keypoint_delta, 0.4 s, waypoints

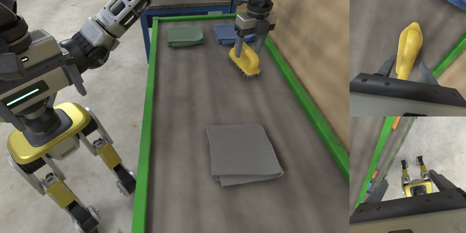R -242 262 266, 0 100 0, -69 0 -72, 110. L 231 378 614, 0 100 0, 96 0 28, 65. Camera 1449, -3 75 66, 100 4 0

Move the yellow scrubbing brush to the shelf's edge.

R500500500 L500510500500500500500500500
